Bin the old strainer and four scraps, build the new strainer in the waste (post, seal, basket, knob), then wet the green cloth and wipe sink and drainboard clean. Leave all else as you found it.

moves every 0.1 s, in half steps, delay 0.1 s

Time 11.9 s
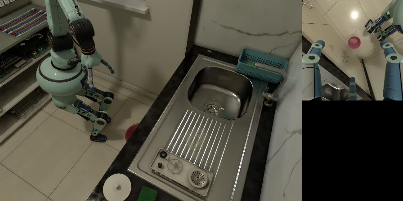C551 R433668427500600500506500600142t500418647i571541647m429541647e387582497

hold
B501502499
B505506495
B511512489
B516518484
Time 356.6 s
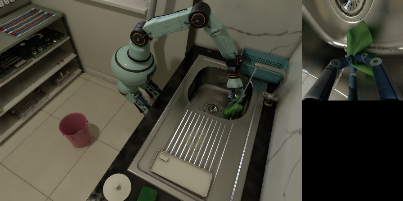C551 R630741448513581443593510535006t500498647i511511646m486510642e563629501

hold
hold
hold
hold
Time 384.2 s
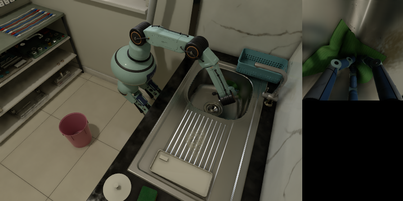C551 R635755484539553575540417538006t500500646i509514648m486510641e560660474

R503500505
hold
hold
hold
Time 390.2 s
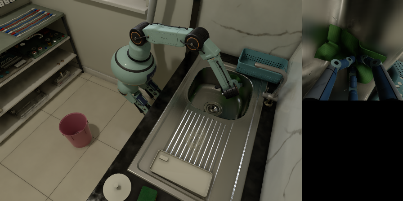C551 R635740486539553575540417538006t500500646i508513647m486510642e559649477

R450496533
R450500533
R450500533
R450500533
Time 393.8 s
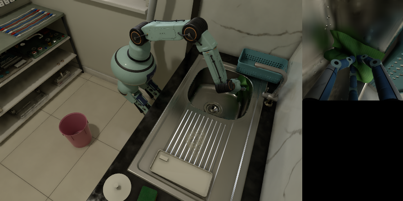C551 R641735474566555551559420510006t500500646i509513647m486510642e555636478

R506498468504536500500
R506500468505536497500
R506498468505536497500
R507498470506536499500
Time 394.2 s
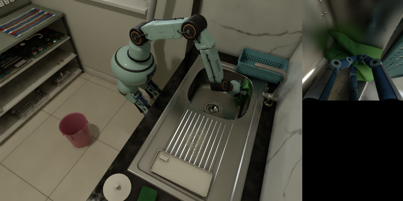C551 R643735466578553533559420490006t500500646i509513648m486511642e553633478

R507498470506536499500
R505500469505536497500
R504500472505532497500
R507498477503526498500
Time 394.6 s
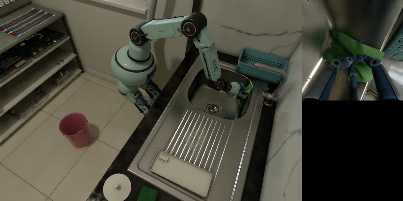C551 R645734459585551514553420472006t500500646i509513648m486511642e553630480

R508498483502516499500
R509498492
R508498498
R506498499
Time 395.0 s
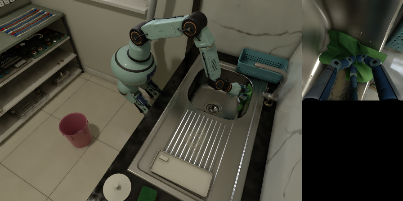C551 R646734456586550507549420466006t500500646i509512648m487511642e554630481

hold
hold
hold
hold
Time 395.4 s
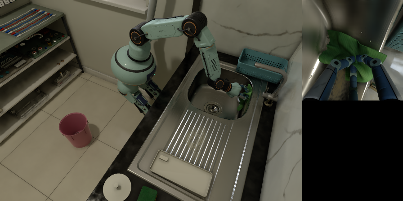C551 R646734456586550506549420466006t500500646i509512648m487510642e554630481

hold
hold
hold
hold
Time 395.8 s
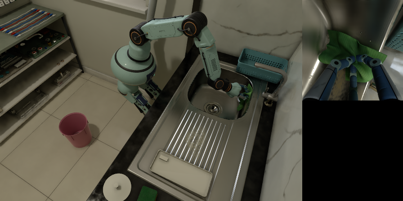C551 R646734456586550506549420466006t500500646i509512648m487510642e554630481

hold
R504500495507504500500
R501500490514508501500
R496500482522512501500
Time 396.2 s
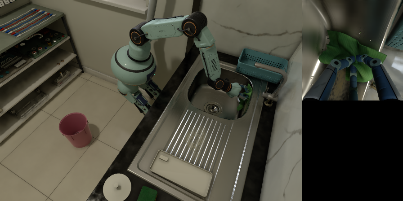C551 R646734455586550506548421462006t500500646i509512648m487511642e554630481

R490502473529516501500
R486502462532518502500i471477475
R482502455530518503500
R476502449524514501500
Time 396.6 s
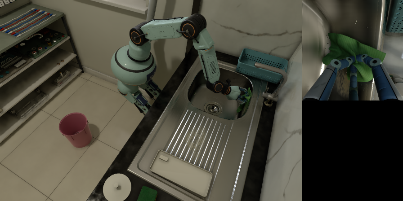C551 R643734449586550506544432441006t500500646i510512648m487511642e552631478

R473502448520510502500
R473508448
R477516455
R495520491500502500500
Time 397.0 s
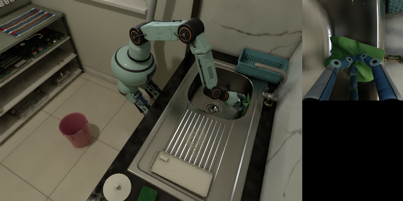C551 R637736438586550507540440431006t500500646i510512648m487511642e549633472

R515518528
R526510550
R528502553
R529498555
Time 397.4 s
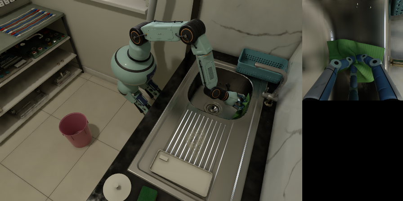C551 R640739444586550506540440431006t500500646i510512648m487511642e551635473

R526500554
R518514536
R508526509
R496520479
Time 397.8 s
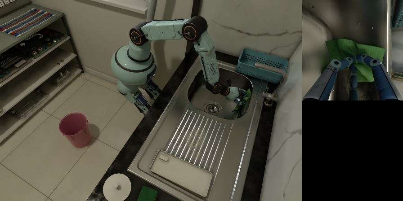C551 R644740453586550506540440431006t500500646i510512648m487511642e554635478

R485506453
R476500442
R473500441
R474504443
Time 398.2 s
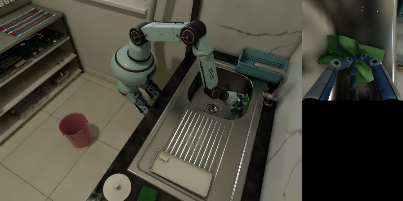C551 R641742444586550506540440431006t500500646i510512648m487511642e553638474

R476508449
R486506469
R494502487
hold
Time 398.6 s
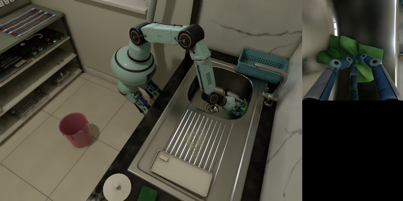C551 R636743436586550506540440431006t500500646i510512648m487511642e549640469

hold
hold
R507508500
R516514507
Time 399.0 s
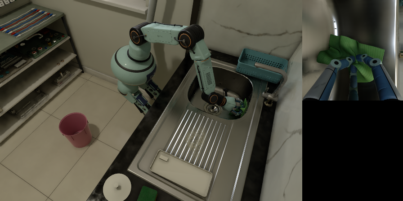C551 R636743436586550506540440431006t500500646i510512648m487511642e549640469

R526512524
R535508542
R539504549
R539502551
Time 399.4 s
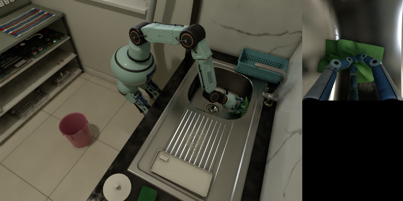C551 R640745443586550506540440431006t500500646i510511648m487511642e552641471

R537502552
R534506547
R524516520
R512522488
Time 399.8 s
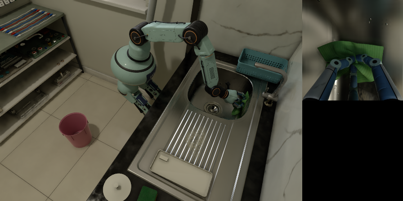C551 R645746453586550506540440431006t500500646i510511648m487511642e556640477

R498518462
R490508445
R484502439
R481502439
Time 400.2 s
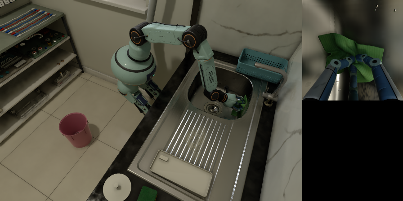C551 R642749446586550507540440431006t500499646i510511648m487511642e555643474

R483510442
R488516453
R506520487
R524518520
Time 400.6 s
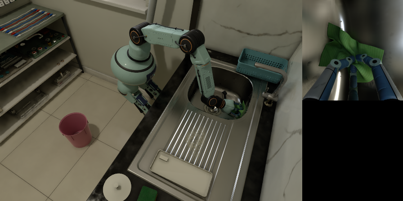C551 R637751437586550507540439431006t500499646i510511648m487511642e551646468

R534512540
R536504548
R538502550
R538502550
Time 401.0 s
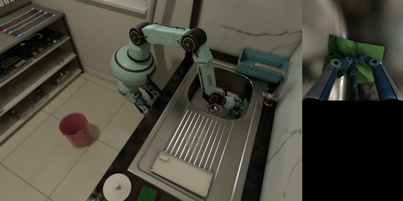C551 R642753447586550506540440431006t500499646i510511648m487511642e555647471

R532500541
R527500528
R523500514
hold
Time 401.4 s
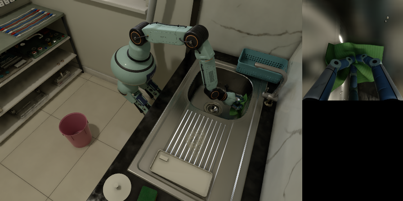C551 R645753455586550506540440431006t500499646i510511648m487511642e558646476

hold
R515500498
R515500498501500502500
R509496499504498507500
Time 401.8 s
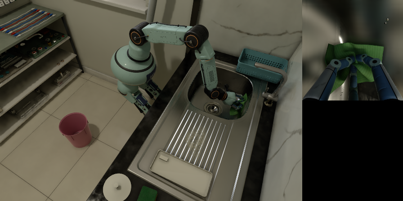C551 R645753455586550506540440431006t500499646i510511648m487511642e558646477

R499492503510496513500
R487490506515492521500
R475488508517490527500
R469488510518492529500
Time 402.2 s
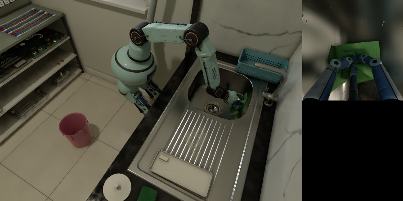C551 R643752456579559514549451428006t500499646i510511648m487511642e557642477

R469488510518492529500
R469488510519490531500
R467488511519490531500
R462488514515492533500
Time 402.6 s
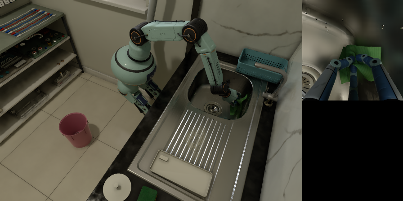C551 R636749459564572528562473427006t500499646i510511648m487511642e554637477

R460488515509494534500
R458488516508494535500
R457488517508494535500
R458488516509494534500
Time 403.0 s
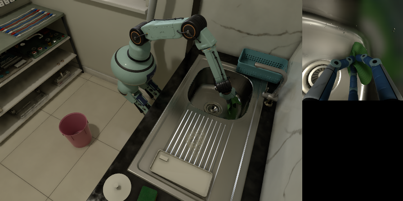C551 R626747463543583536570495428006t500499646i510511648m488511642e553632478

R458490516509494534500
R458490516509494537500
R459490518509494537500
R459492521508494535500
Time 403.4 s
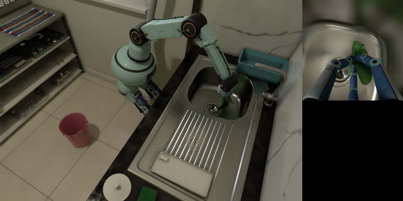C551 R617745467519589542571517432006t500499646i510511648m488511642e553631479

R458492519508494535500
R459492518509494534500
R463492520509494534500
R466490521505494535500
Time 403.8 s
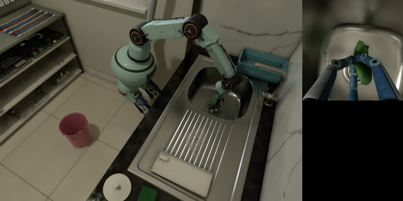C551 R607743471495588548566539436006t500499646i510511648m488511642e555633480

R469488522501494537500
R469488522499494536500
R469488522497494537500
R469488522499496536500
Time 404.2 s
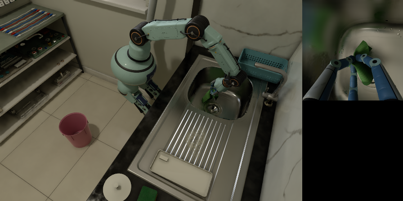C551 R599740476470583547556555439006t500499646i510511647m488511642e558636483

R470490523498496534500
R470490523498496534500
R471490522499494536500
R470488521499494533500
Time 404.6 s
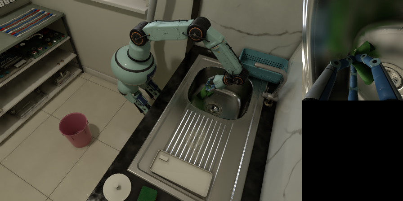C551 R591738480448573544542567439006t500499646i510511647m488511642e562640486

R469488519500496531500
R469486519500496526500
R469482519500494523500
R470482516501494521500
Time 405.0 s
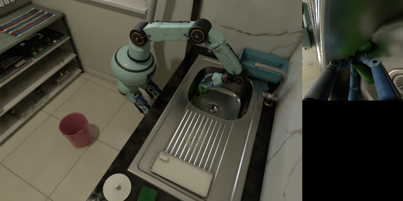C551 R584734485432560542529574439006t500499646i510511647m488511642e565644488

R474486516501496516500
R481490512499498510500
R488496507500498504500
R493500504
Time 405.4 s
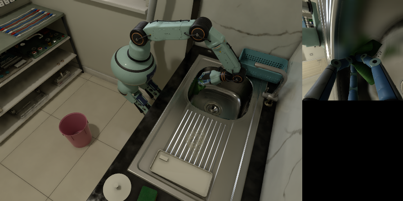C551 R579731487425553540523577440006t500499646i510511647m488511642e565643490

R495500503
hold
R498500501
hold
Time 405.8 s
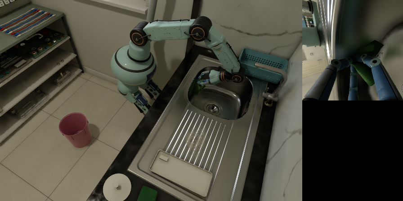C551 R578731488425553539523577440006t500499646i510511647m488511642e565642491

hold
hold
R502508499
R504516500
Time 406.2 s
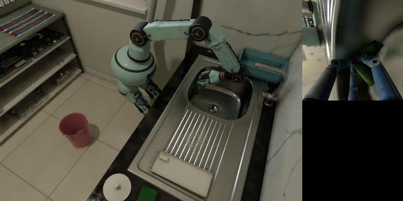C551 R578731488425553539523577440006t500499646i510511647m488511642e565642491

R504528500
R506538499
R504548500
R502554499
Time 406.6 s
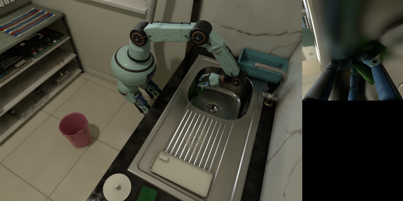C551 R579738488425553540523577441006t500499646i510511647m488511642e566647490

R500556500
R499550498
R496534500
R490514499
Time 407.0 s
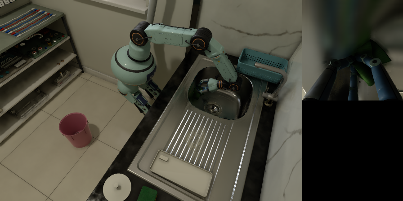C551 R579750487425552540523577441006t500499646i510511647m488511642e568657489

R481502484
R473498467
R468496456
R464496449
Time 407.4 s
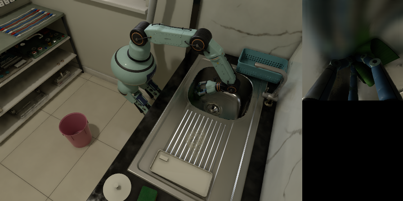C551 R575750483425553540523577441006t500499646i510511647m488511642e567657487

R464500449
R465502446
R465502446
R467502445
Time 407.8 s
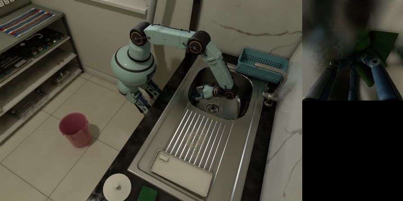C551 R569750471425553540523577440006t500499646i510511647m488511642e564656480

R467502445
R469498449
R475484464
R486474485
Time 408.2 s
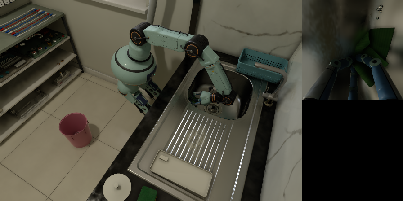C551 R564750460425553540523577441006t500499646i510511647m488511642e560658474

R501480516
R514492543
R521498557
R523500561
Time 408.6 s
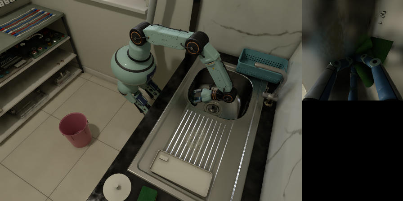C551 R565747464425553539523577440006t500500646i510512647m488512642e560654476

R525500560
R525500560
R525500560
R527500559
